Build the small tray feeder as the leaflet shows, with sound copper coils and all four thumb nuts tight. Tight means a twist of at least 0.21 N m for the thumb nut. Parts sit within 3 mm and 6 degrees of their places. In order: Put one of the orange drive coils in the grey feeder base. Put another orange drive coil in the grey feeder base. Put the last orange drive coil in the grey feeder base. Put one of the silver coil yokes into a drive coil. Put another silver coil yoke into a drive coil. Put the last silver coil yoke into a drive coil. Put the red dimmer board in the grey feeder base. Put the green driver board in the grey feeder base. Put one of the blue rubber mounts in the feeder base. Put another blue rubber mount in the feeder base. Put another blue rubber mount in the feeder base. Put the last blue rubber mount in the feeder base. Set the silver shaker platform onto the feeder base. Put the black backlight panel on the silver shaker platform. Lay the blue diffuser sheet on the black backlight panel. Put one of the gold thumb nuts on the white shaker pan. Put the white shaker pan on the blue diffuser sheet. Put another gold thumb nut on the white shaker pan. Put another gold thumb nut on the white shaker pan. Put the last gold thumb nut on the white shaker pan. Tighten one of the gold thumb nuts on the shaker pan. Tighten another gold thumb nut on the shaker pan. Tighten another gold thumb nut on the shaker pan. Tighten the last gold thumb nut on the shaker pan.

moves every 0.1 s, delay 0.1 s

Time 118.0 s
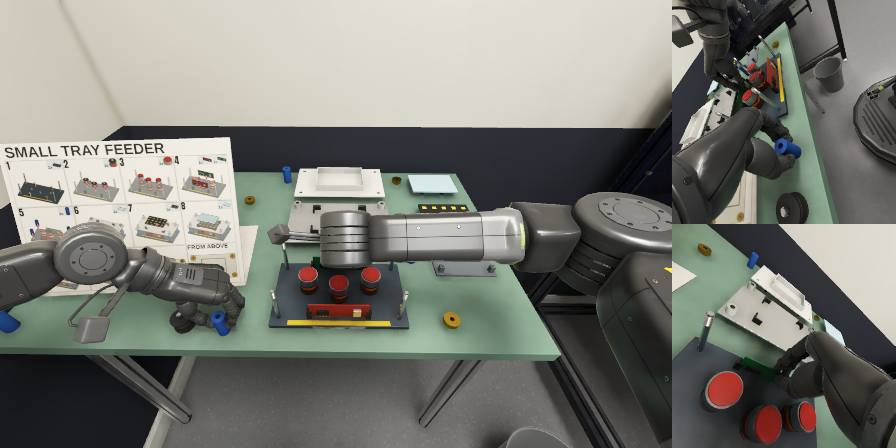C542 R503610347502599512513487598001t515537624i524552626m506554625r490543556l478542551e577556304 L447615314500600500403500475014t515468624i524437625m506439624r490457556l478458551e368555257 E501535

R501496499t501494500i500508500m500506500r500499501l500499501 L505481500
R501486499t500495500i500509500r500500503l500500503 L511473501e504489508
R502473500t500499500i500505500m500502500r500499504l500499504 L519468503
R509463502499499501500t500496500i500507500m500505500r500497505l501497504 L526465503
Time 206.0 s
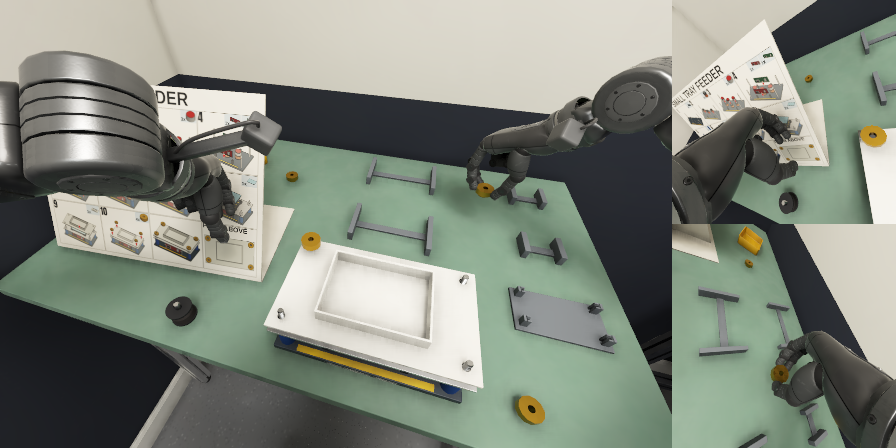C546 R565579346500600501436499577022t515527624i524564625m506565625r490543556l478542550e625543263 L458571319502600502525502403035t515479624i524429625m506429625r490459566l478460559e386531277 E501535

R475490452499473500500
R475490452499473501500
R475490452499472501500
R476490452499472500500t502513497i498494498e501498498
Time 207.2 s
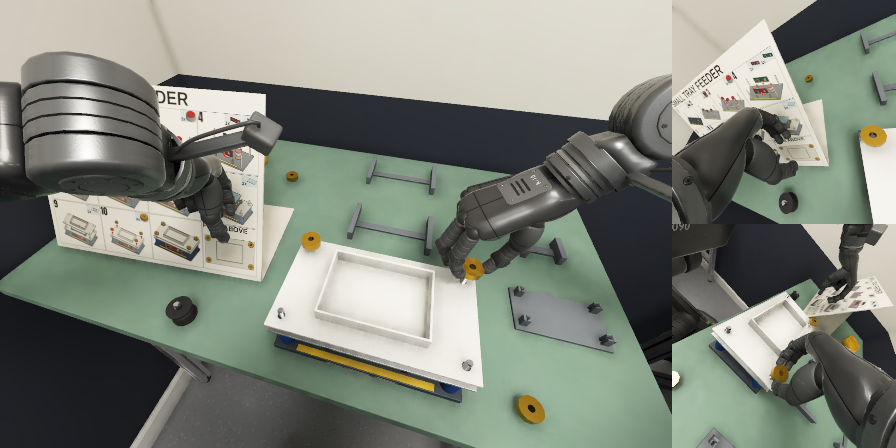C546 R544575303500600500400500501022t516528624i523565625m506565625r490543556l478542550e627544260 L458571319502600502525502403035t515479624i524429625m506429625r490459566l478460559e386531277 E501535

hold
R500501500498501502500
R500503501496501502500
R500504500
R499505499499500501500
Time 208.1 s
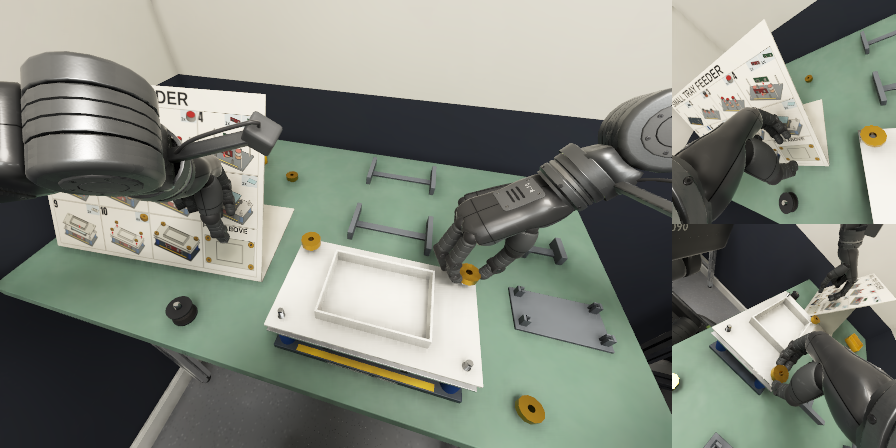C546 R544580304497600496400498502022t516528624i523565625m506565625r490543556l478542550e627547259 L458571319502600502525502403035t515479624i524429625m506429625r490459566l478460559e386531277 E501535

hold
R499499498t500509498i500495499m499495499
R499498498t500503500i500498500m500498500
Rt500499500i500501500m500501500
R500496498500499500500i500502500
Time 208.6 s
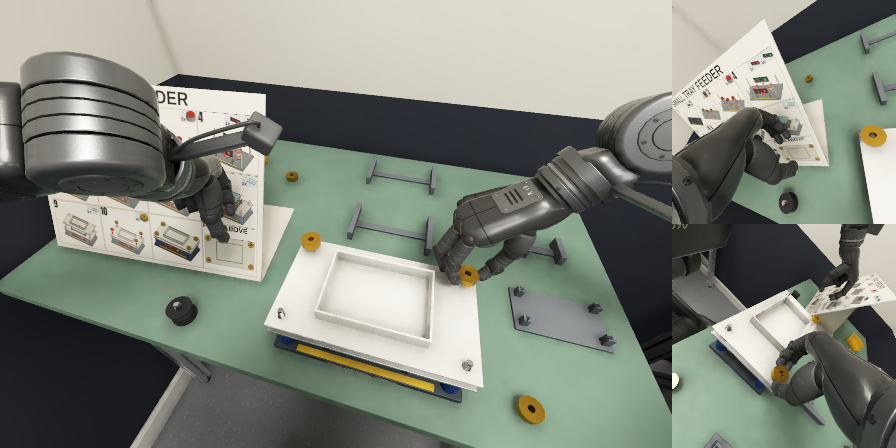C546 R544579303498600496400498502024t515526625i524565625m506565626r490543556l478542550e627547259 L458571319502600502525502403035t515479624i524429625m506429625r490459566l478460559e386531277 E501535

R501487495500496500500t501499500i500502500m500502500
R504479490501492500500t501501500i499500500m500499500
R510484476501484499500t500497500i500502500m500502500e503494493
R517495461501475499500t500494500i500507500m500507500r500499504l500498504
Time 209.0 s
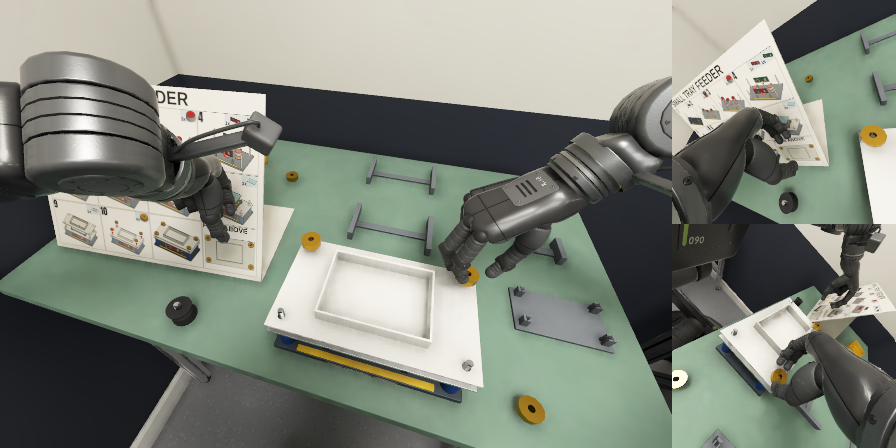C546 R546574299498600497401498489026t516526624i523567625m506566625r490543556l478542550e628545258 L458571319502600502525502403035t515479624i524429625m506429625r490459566l478460559e386531277 E501535

R520503453501470500500m500508500l500499503
R521507452501469500500r500498507l501498506
R521513452501468500500t500498500r500499503l501499502
R519518456501469499500i500501500l501498503
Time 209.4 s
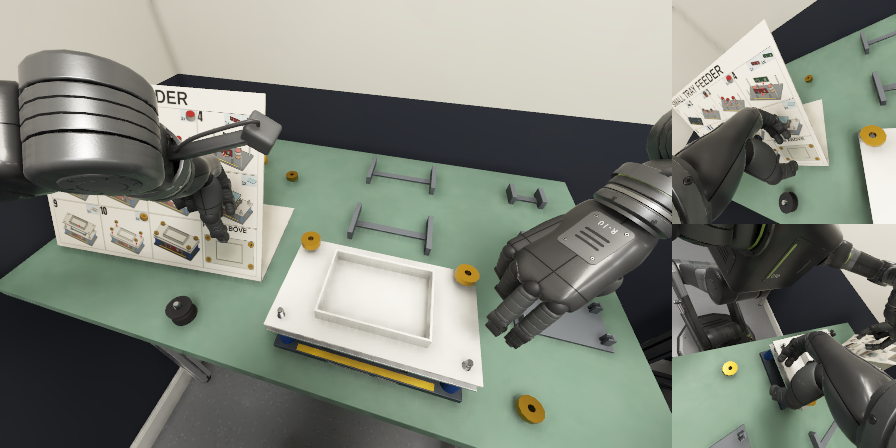C546 R553576282499600499412499453039t516520624i524574625m506574626r490541561l478540555e631547252 L458570319502600502525502403035t515479624i524429625m506429625r490459566l478460559e386531277 E501535

R515528464500469499500r500500502l501499503
R510537475500471500500r500501503
R505537487500476500500r500500502e498507506
R501531494500482500500r500500502e496504510
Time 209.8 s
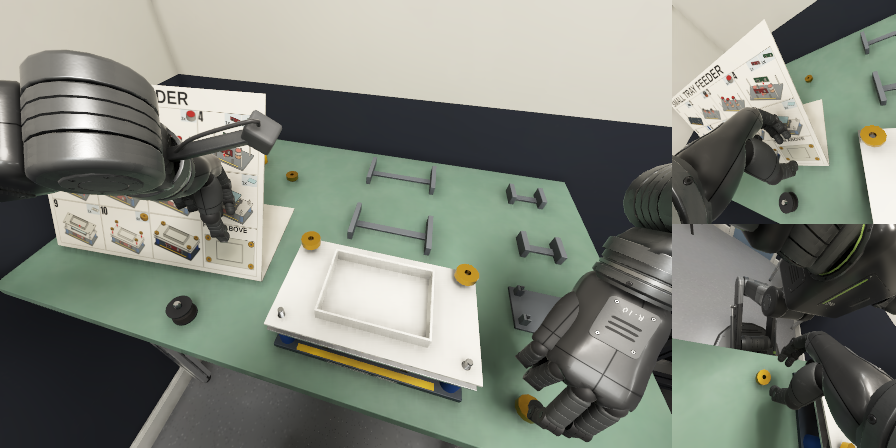C546 R559589269500600500439500421040t515520624i524574625m506574626r490541564l479538558e633551248 L458571319502600502525502403035t515479624i524429625m506429625r490459566l478460559e386531277 E501535

R499517498500490500500l500501501
R499506499
hold
R500499499
hold
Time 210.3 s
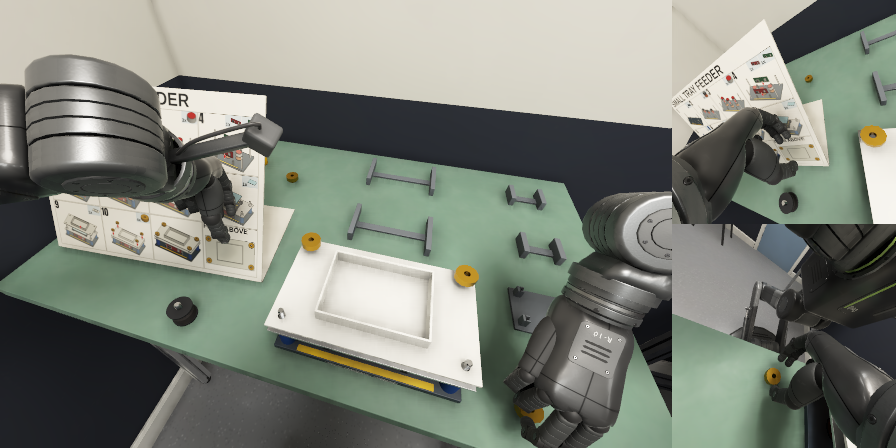C546 R559596269500600500449500414040t515520624i524574625m506574626r490541565l479539560e632553250 L458571319502600502525502403035t515479624i524429625m506429625r490459566l478460559e386531277 E501535

R500504499t500505500i500496500m500495500
R500513499
R500517499i500496500m500495500
R500513499t499504500i500496500m500494500
R499506499t499504500i500496500m500495500
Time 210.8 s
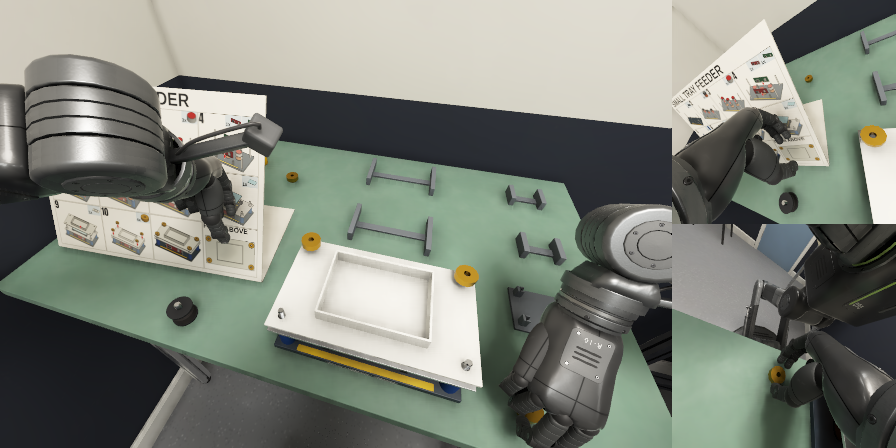C546 R559601269500600500449500414030t516524624i524570625m506569626r490541565l479539560e632554250 L458571319502600502525502403035t515479624i524429625m506429625r490459566l478460559e386531277 E501535

Rt500504500i500496500m500494500
Rt500499500i500496500m500499500
Rt500499500i500496500
Rt500502500i500501500m500498499
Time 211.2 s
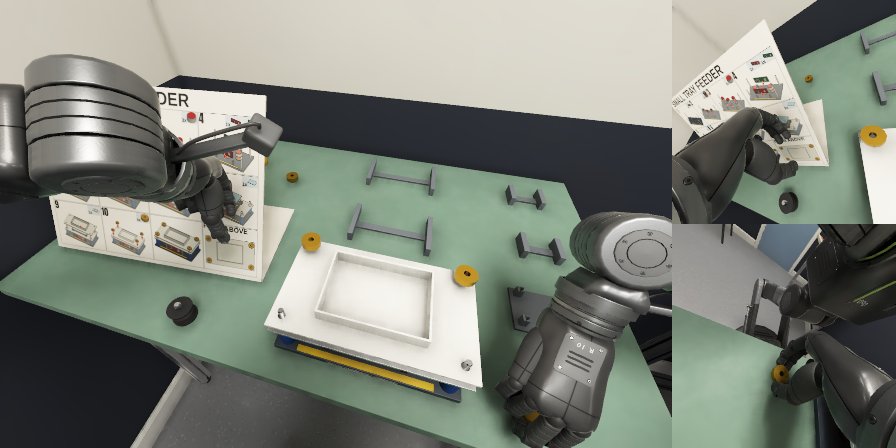C546 R559602269500600500449500414025t515525625i524566625m506565626r490541565l479539560e632555250 L458571319502600502525502403035t515479624i524429625m506429625r490459566l478460559e386531277 E501535

Rt501509498i500499499m500495498l500500499
Rt501513497i499497499m500493498r500500497l500500497
R500498499t501509498m500495498
R500490499t500509498i499496499m500494498r500500497
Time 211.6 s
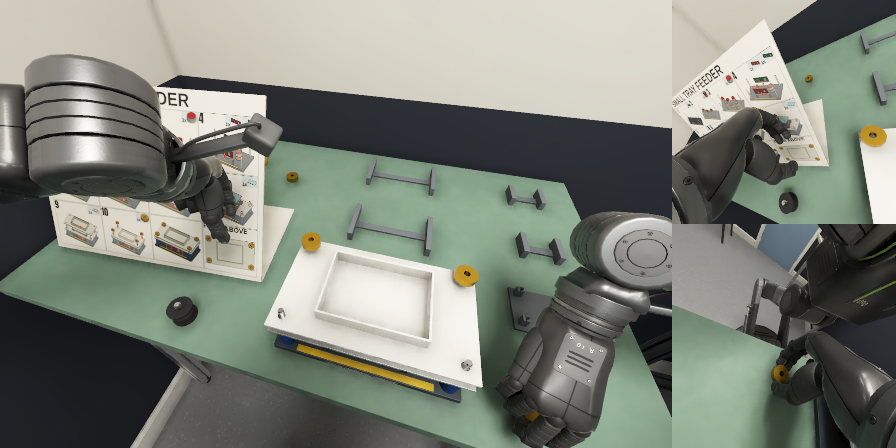C546 R559602269500600500449500414023t515527624i524566625m506565625r490541565l479539558e632555250 L458571319502600502525502403035t515479624i524429625m506429625r490459566l478460559e386531277 E501535

R500480499t500510498i500495499r500500497l501501498
R499469499l501501498
R497460500r500500497l501501498
R491455502i499496499r500500497l500500498
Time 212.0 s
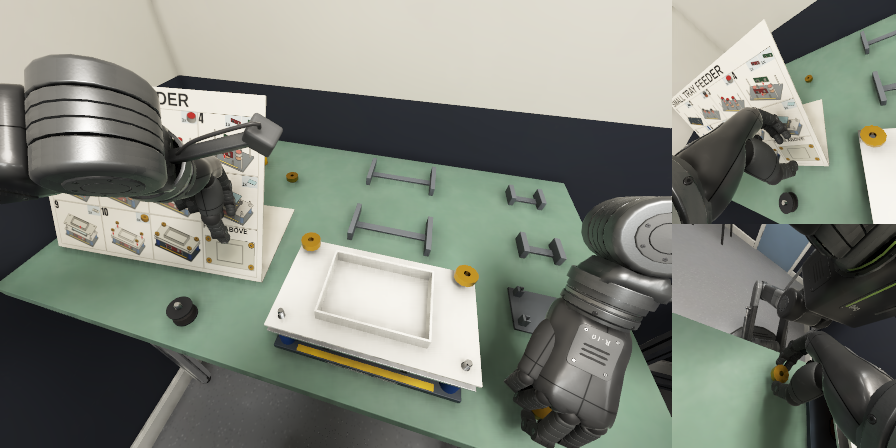C546 R559593269500600500449500414023t515527624i524565625m506565626r490541561l479540555e631552251 L458571319502600502525502403035t515479624i524429625m506429625r490459566l478460559e386531277 E501535

R484455504t501512497i499495499m500493498l500500498e490484523
R473463507t501514496m500492497r500501497l500500498e484481532
R463472510i499494498l500501498
R458482511t501514496m499492497
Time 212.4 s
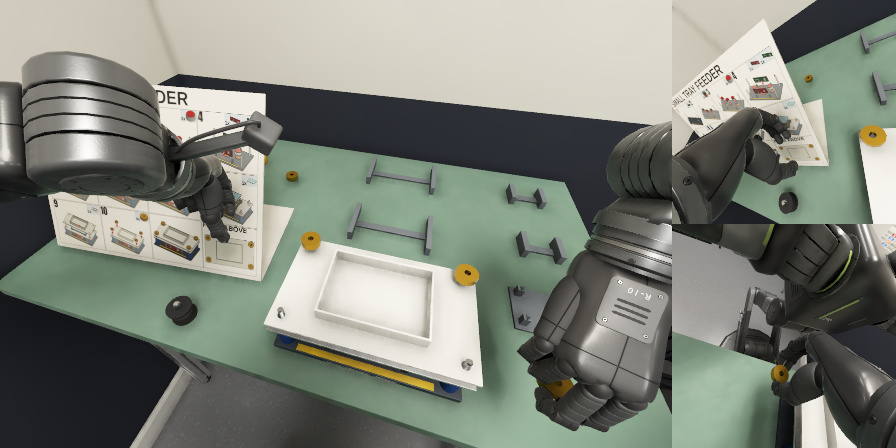C546 R553577271500600500449500414022t515528624i524565625m507564626r490541558l479540553e627546259 L458571319501600502525502403035t515479624i524429625m506429625r490459566l478460559e386531277 E501535

R460491511r499501499l500501499
R470502508
R482509504
R493508501
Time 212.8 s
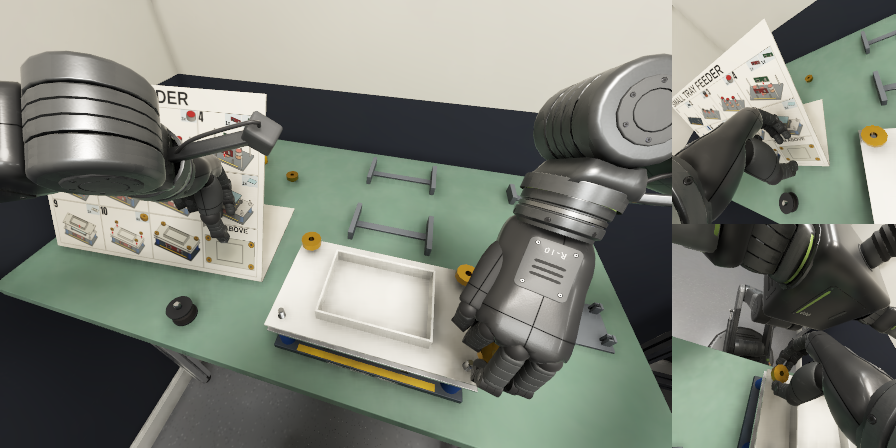C546 R538573275500600500449500414022t515528624i524565625m506564626r490542556l478542551e617542274 L459571319502600502525502403035t515479624i524429625m506429625r490459566l478460559e387531277 E501535

hold
R500499499
hold
hold
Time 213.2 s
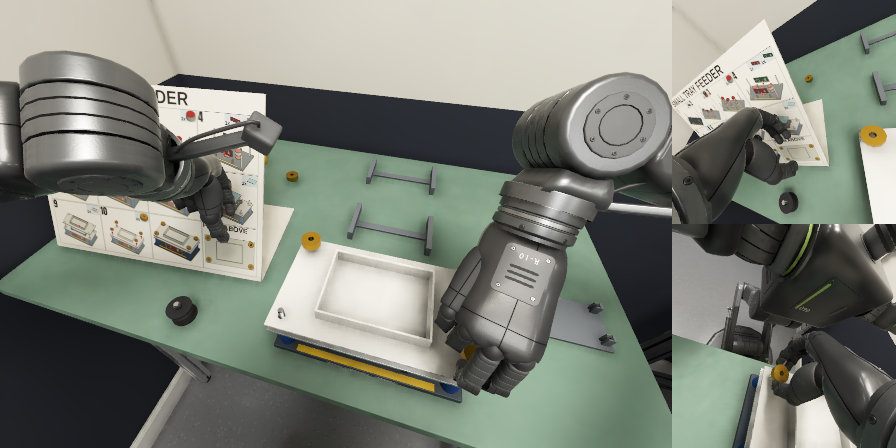C546 R536575276500600500449500414022t515528624i524565625m506564626r490542556l478542551e616543275 L458571319502600502525502403035t515479624i524429625m506429625r490459566l478460559e386531277 E501535

R500501499
R500503498500500501500
R500504498e502500498
R500505499
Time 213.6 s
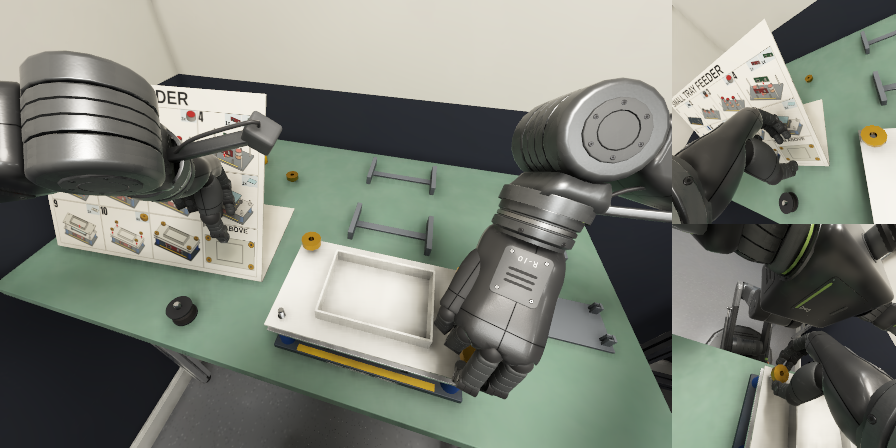C546 R536576275499600500449499414022t515528624i524565625m506564626r490542556l478542551e616544275 L458571319502600502525502403035t515479624i524429625m506429625r490459566l478460559e387531277 E501535

R500506499
R500507499
hold
R500501499
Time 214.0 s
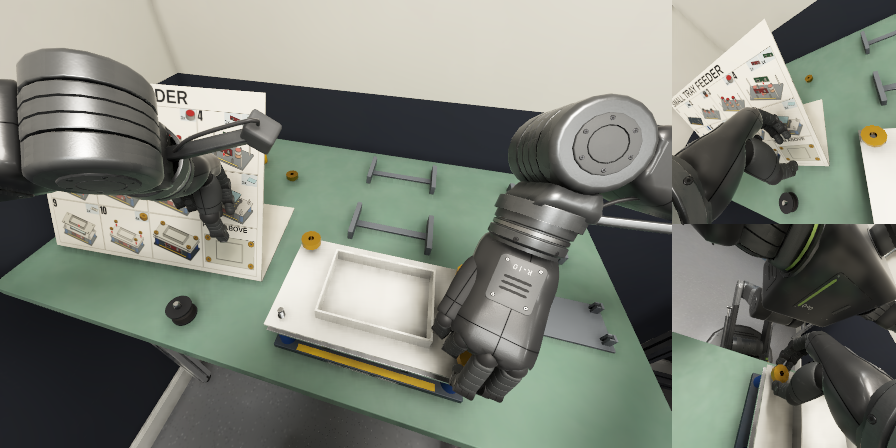C546 R536579275499600500449499414022t515528624i524565625m506564626r490542556l478542551e617544274 L458570319502600502525502403035t515479624i524429625m506429625r490459566l478460559e387530277 E501535

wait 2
Rt500507498i499497499m500496498
R500498499t500501500i500501500m500500501
R500497499t500499500m500501500
R500495499t500499500i500502500m500502500
R502484501500502500500t500498500i500502500m500502499
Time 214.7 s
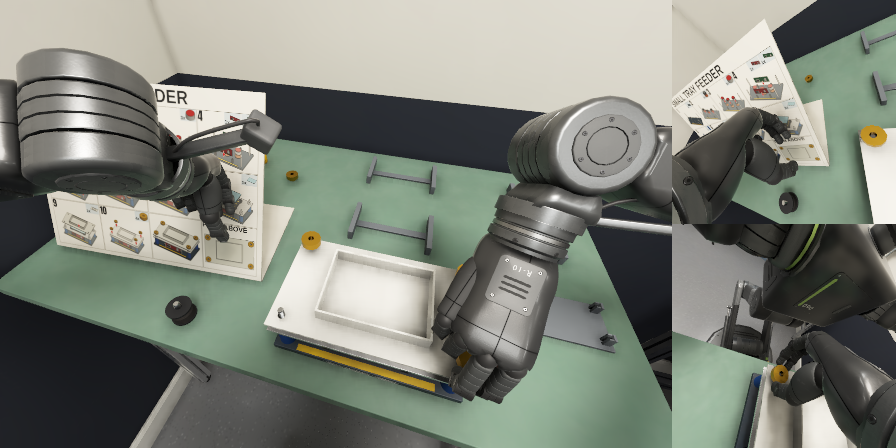C546 R536579275499600500449499414025t515526625i524567625m506566626r490542556l478542551e617544274 L458570319502600502525502403035t515479624i524429625m506429625r490459566l478460559e387530277 E501535

R506474505500505500500t500501500i500499500m500499500
R518473516499511499500t500495500i500505500m500506500r500500501l500500501
R530479528498517499500t500494500i500506500m500508500r500500503e514495480
R539487535497519499500r500499503l501498505e516501478
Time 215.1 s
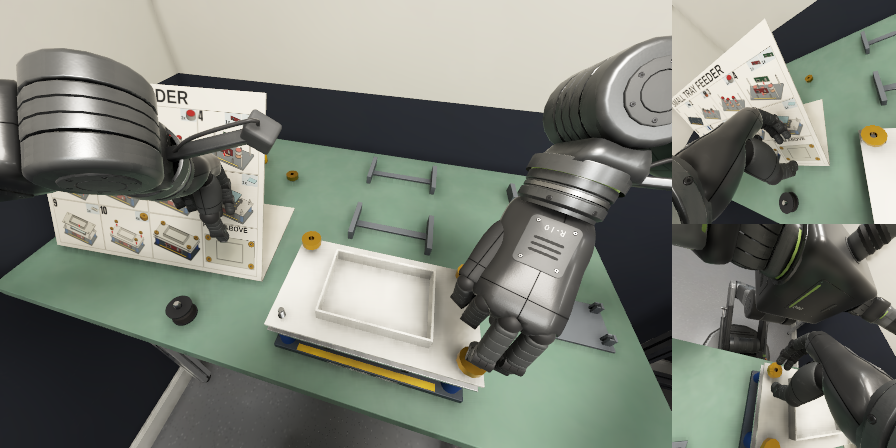C546 R543569282499600498437498423034t515522624i524571625m506571626r490542557l478542552e620542270 L459571319502600502525502403035t515479624i524429625m506429625r490459566l478460559e387531277 E501535

R541492538498519499500r500498507l500499503e513501481
R541495538498519499500
R541494539498520499500l501498503
R541494539497520499500r500500502l501498503
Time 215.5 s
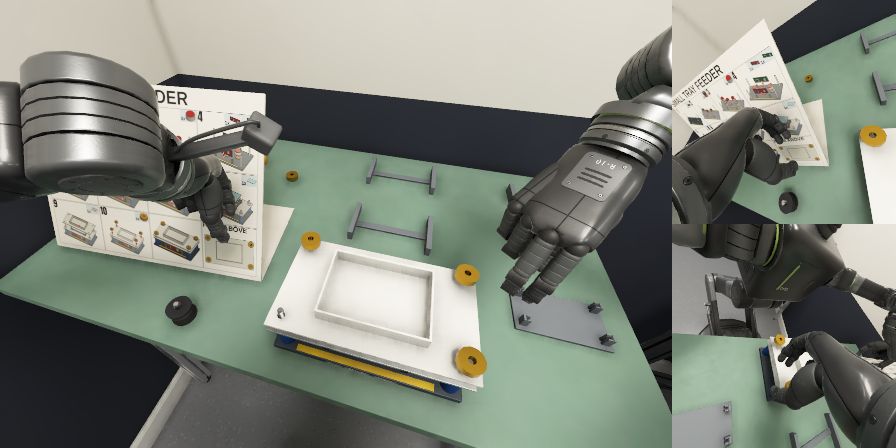C546 R559566298499600495418496443040t515519624i524574625m506575626r490540564l478540556e625543263 L458571319502600502525502403035t515479624i524429625m506429625r490459566l478460559e386531277 E501535

R539494540497520499500r500500502
R533496544498519499500l500500502
R525498548498519499500e490495515
R511501552498520499500e484492523
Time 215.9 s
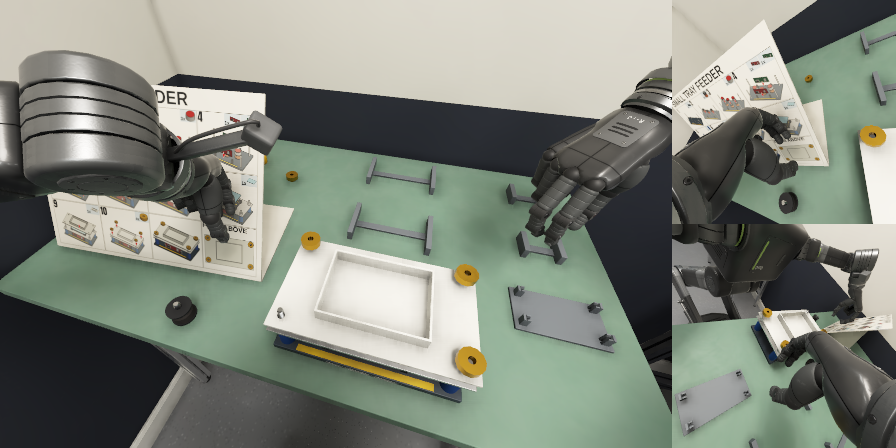C546 R573565316496599490405494469040t515519624i524574625m506575626r490540566l479538559e623543265 L458571319501600502525502403035t515479624i524429625m506429625r490459566l478460559e386531277 E501535

R497503553498520499500
R482506551498519500500
R471508547499519500500
R462510542499520500500
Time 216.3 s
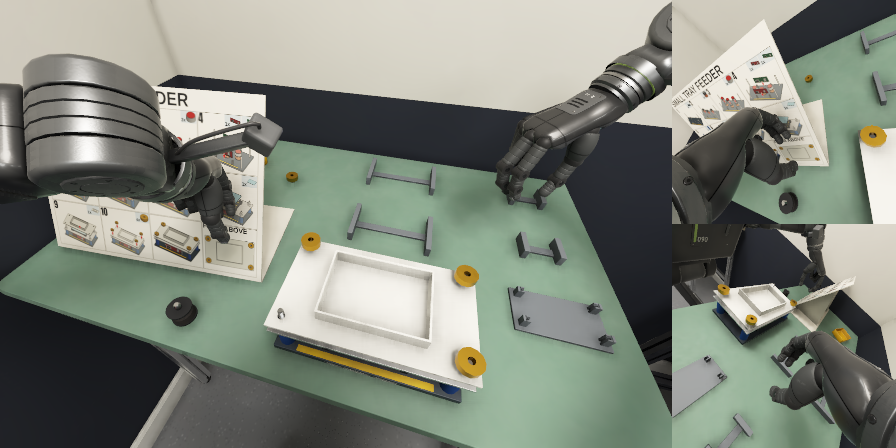C546 R570567335493599488401492493040t515519624i524574625m506575626r490540566l479539559e617542273 L458571319501600502525502403035t515479624i524429625m506429625r490459566l478460559e386531277 E501535

R457510537499520501500e479500522
R454510533499520501500e480499519
R452510531499520501500e480500517
R451511528499520502500e480501517
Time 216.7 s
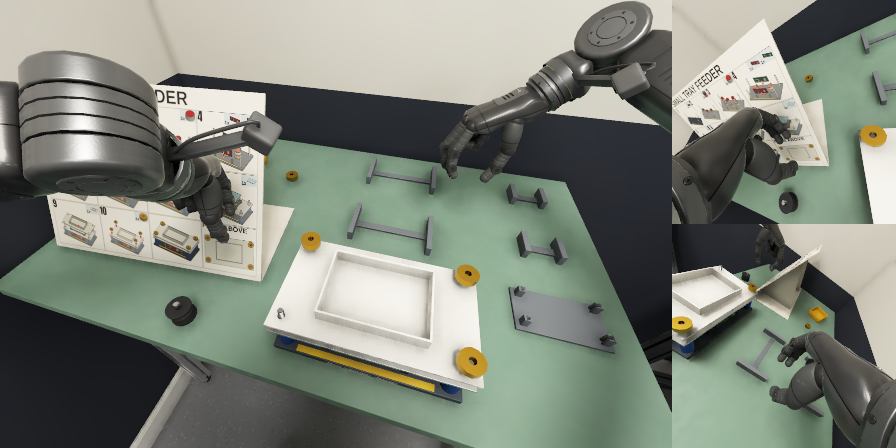C546 R553571350489599487403492522040t515519624i524574625m506575626r490540566l479539559e608542282 L458571319501600502525502403035t515479624i524429625m506429625r490459566l478460559e386530276 E501535

R449512526499520502500e480502515
R448511524499520502500e478501516
R448511523500520502500e478500514
R448511522500520503500e475500516
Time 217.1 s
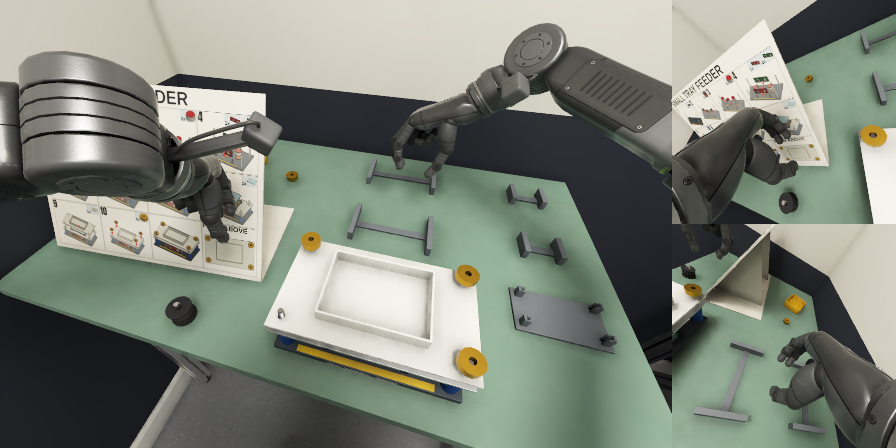C546 R533576361483598488413491548040t515519624i524574625m506575626r490540566l479539559e600542289 L458571319502600502525502403035t515479624i524429625m506429625r490459566l478460559e386530276 E501535

R447512522500520503500e472497515
R448512521500519503500e468496516
R447511521500519502500e463494515
R448510521500520503500e459494515
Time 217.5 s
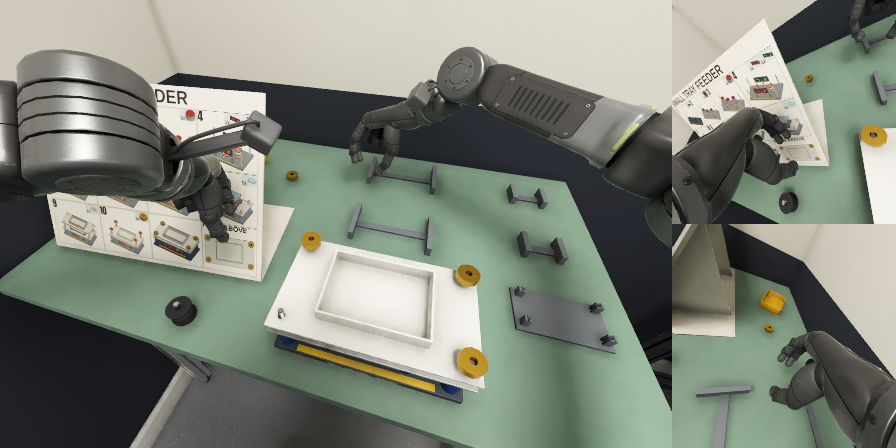C546 R510581372477597493433489573040t515519624i524574625m506575626r490540566l479539559e585540296 L458570319502600502525502403035t515479624i524429625m506429625r490459566l478460559e387530276 E501535

R447511521501520503500e455494513
R448512521501520503500e449494512
R448511521501520503500
R448511521501520502500
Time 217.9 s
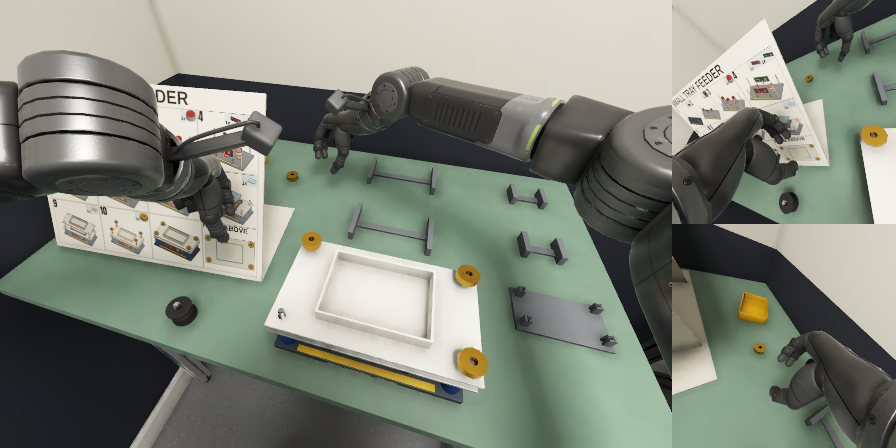C546 R492586380472596499453487588040t515519624i524574625m506575626r490540566l479539559e571538300 L459571319502600502525502403035t515479624i524429625m506429625r490459566l478460559e387530276 E501535

R451513519501518502500
R461517514502515502500e449519501
R474518509502512502500e465523500
R487513503e481517500
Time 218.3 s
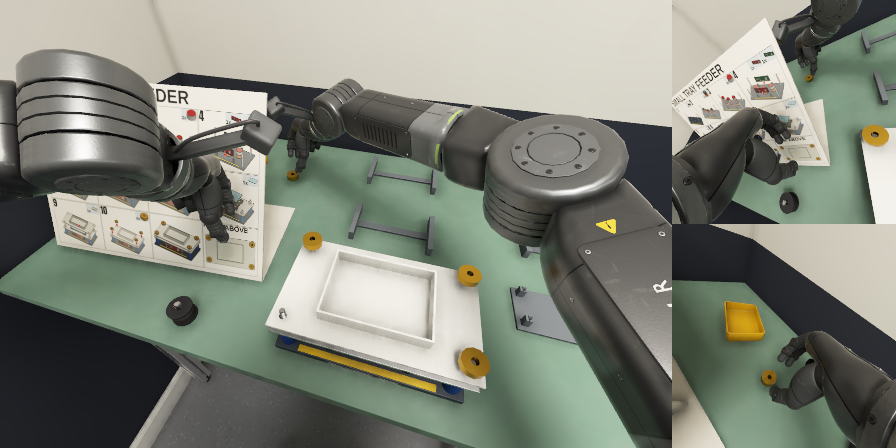C546 R474593389470595507478485596040t515519624i524574625m506575626r490540566l479539559e545543301 L459570319502600502525502403035t515479624i524429625m506429625r490459566l478460559e387530276 E501535

hold
hold
hold
hold
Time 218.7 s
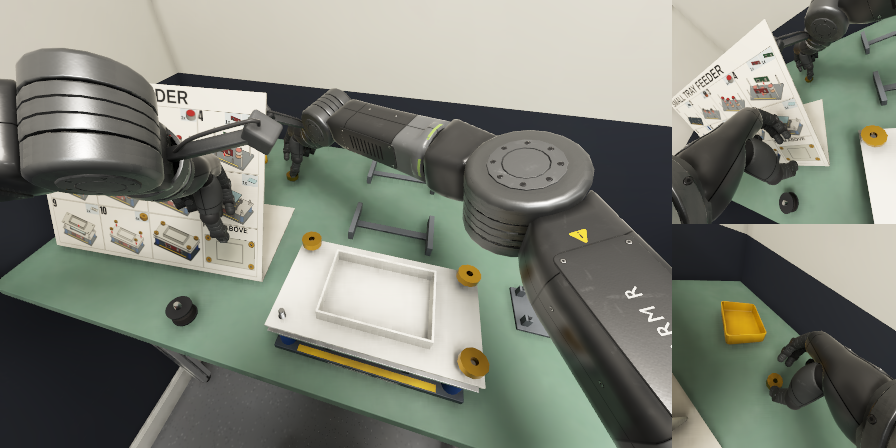C546 R472594389470595508479485597040t515519624i524574625m506575626r490540566l479539559e544545301 L459570319502600502525502403035t515479624i524429625m506429625r490459566l478460559e387530276 E501535

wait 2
R501499498
hold
R501499498500501500500
hold
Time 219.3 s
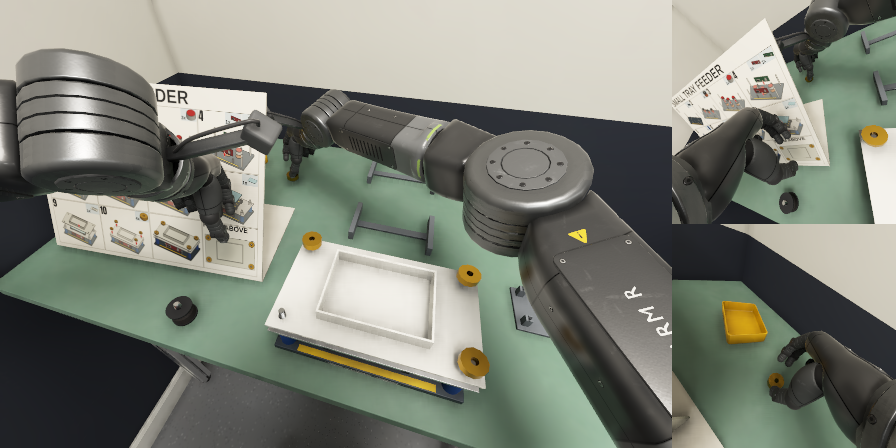C546 R472594389470595508479485597040t515519624i524574625m506575626r490540566l479539559e544544301 L459570319502600502525502403035t515479624i524429625m506429625r490459566l478460559e387530276 E501535

hold
hold
R502508499t500505500i500496501m501494500
R502516499e500517501
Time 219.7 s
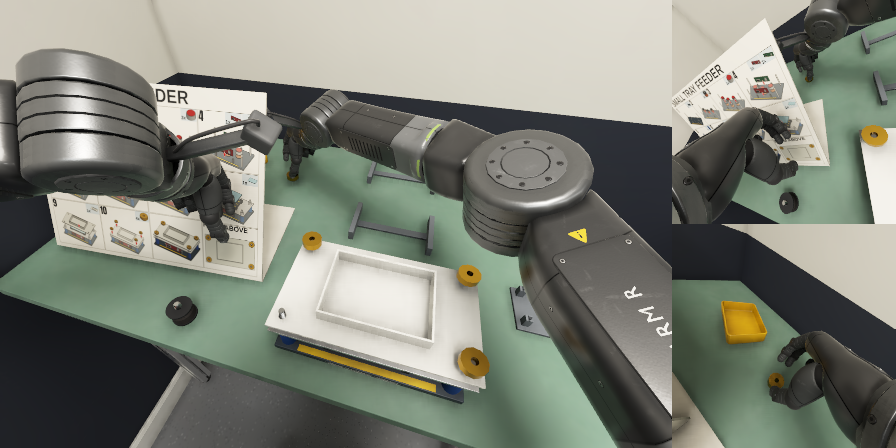C546 R472595389470595509480485597040t515519624i524574625m506575626r490540566l479539559e544545301 L459570319502600502525502403035t515479624i524429625m506429625r490459566l478460559e387530276 E501535

R502517499t500505500i500495500m500494500e500519501
R502509499t500504500i500493500m500494500e500513500
R501503499t500504500i500493500m500494500
Rt500504500i500494500m500494500
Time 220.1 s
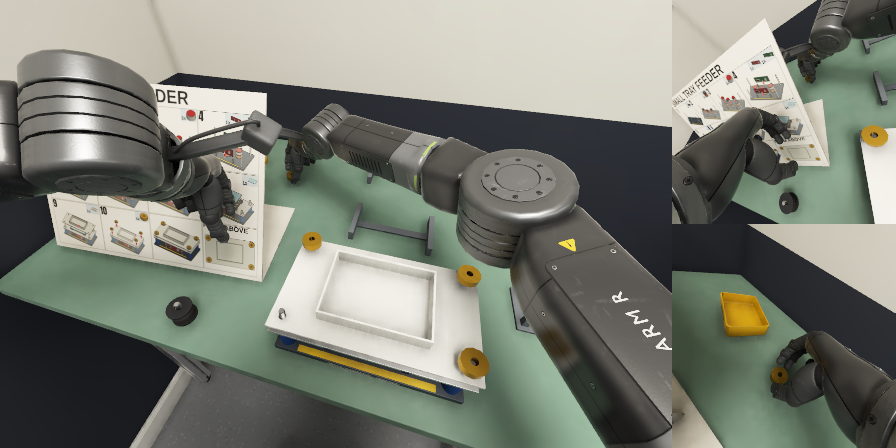C546 R472601389470595509480485597028t515525624i524568626m506568626r490540566l479539559e544550302 L459571319502600502525502403035t515479624i524429625m506429625r490459566l478460559e387530276 E501535

Rt500499500i500499500m500494500
Rt500505499i499496499m500498499
Rt501511497i499494498m500496497r500501498l500501498
Rt501515497i499492498m500495497r500500497l501501497
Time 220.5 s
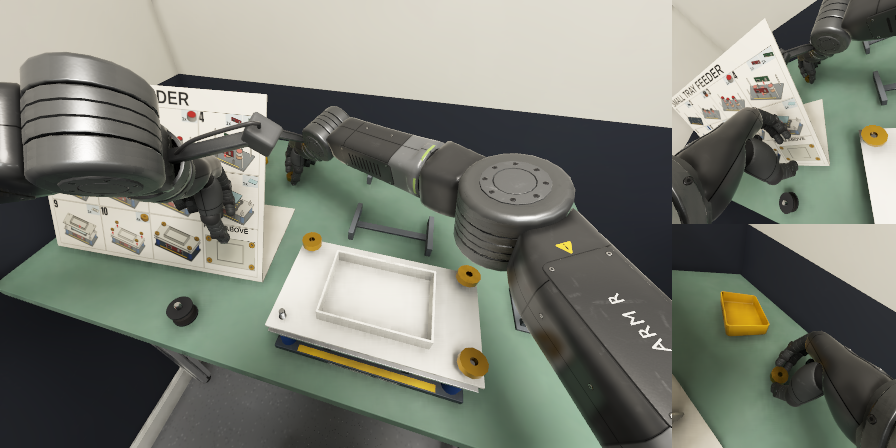C546 R472601389470595509480485597023t515525624i524564626m507563626r490540566l478539559e544551302 L459571319502600502525502403035t515479624i524429625m506429625r490459566l478460559e387530276 E501535

Rt501512497i499494498m500496498
R501493498r500500497l501501498 L501491499500504500500
R501483498r500500497l501500498 L501477499500511500500
R501468499i499493498l500500498e502495499 L501467499500516500500
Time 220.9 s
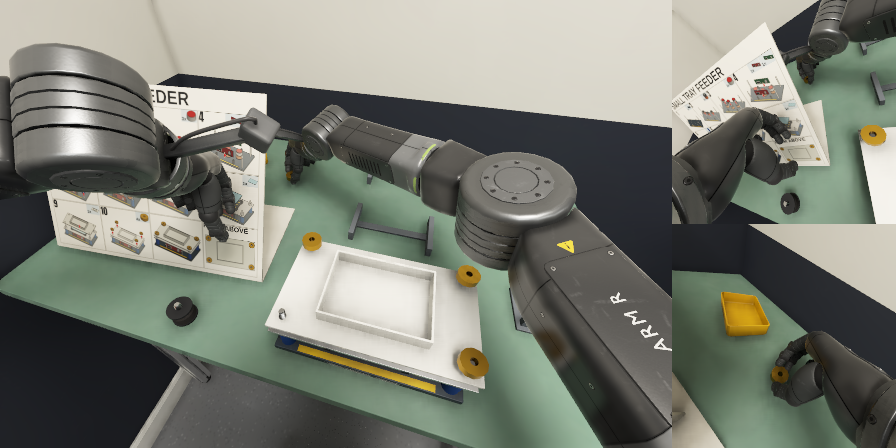C546 R472599389470595509480485597022t515526624i524564626m507563625r490540562l479540555e544549302 L459567319502600502518502402035t515479624i524429625m506428625r490459566l478460559e386530275 E501535

R501455498m499495498r500500497l500500498e501492499 L501466498500517500500
R502449498500499500500t502512497l500500498e498485498 L501474498500514500500
R502443499500497500500t502513497r500501497l500501498e492478496 L501486499
R503444494500491500500t502514497i498492498m500494498l500501498e497478496
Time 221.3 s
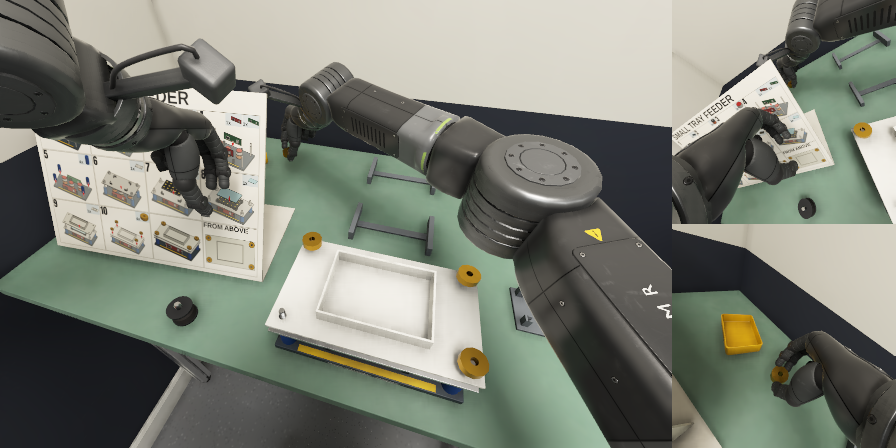C546 R472579389470595508478485596022t515527624i524564626m506563625r490540559l479540553e544543301 L459557319502600501499501400035t515479624i524429625m506428625r490459566l478460559e384528272 E501535

R507447485500484501500t502515496r500501498e511480498
R513460472500479501500r500501498l500501499
R518477459500477500500i499491497l500501499
R521494450500477500500
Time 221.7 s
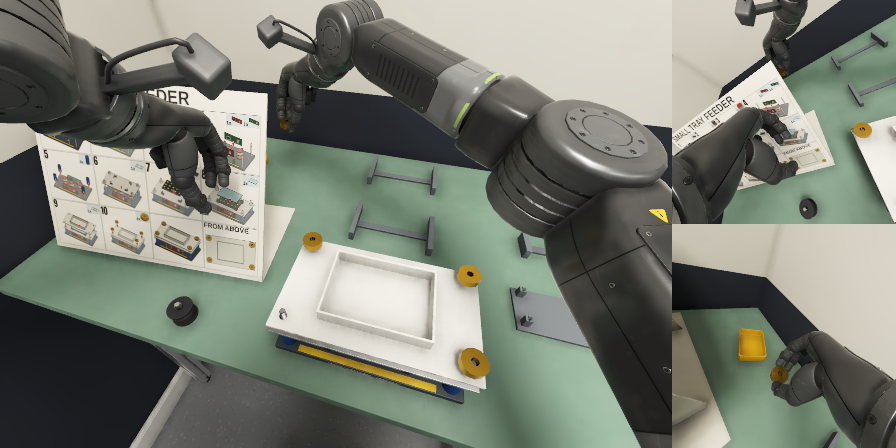C546 R477562379469595500454485587022t515527624i524564626m506563625r490542557l478542551e556537301 L459557319502600501499501400035t515479624i524429625m506428625r490459566l478460559e384528272 E501535

R522503447500477500500t502514496r500502499
R520506445499476500500e548514494
R517506444499476500500e540514493
R513505443499476500500e532514493
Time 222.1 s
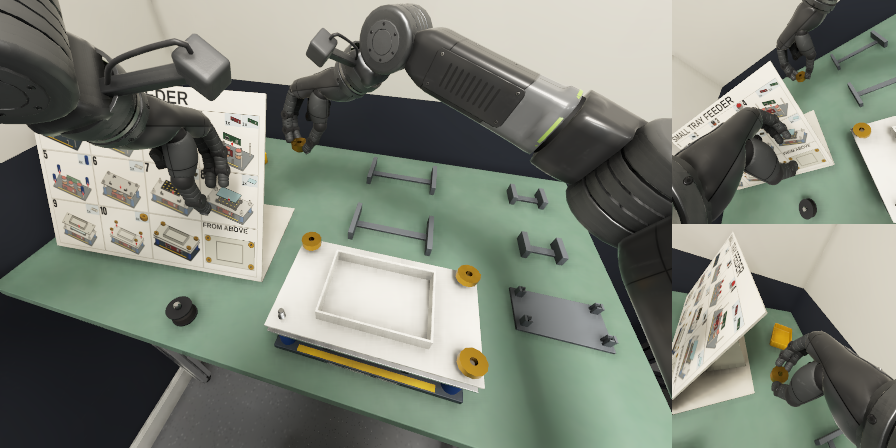C546 R483564360470595492431484570022t515527624i524564625m506563625r490543556l478542551e573541300 L458557319502600501499501400035t515479624i524429625m506428625r490459566l478460559e383528271 E501535

R509506443499477500500e525515494
R505506442499477500500e519514495
R502506442498476500500e513514496
R499506442498476500500e507512498
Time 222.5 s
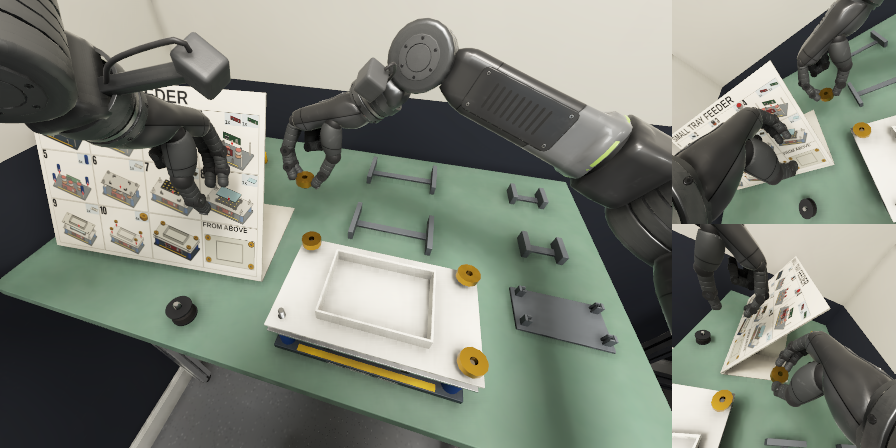C546 R487566336475595483412484544022t515527624i524564625m506563625r490543556l478542551e584546297 L458557319502600501499501400035t515479624i524429625m506428625r490459566l478460559e383528271 E501535

R495505442499476500500e503511499
R493506442499477500500e499511501
R491505443499477500500e493510503
R491506444499477499500e490510504
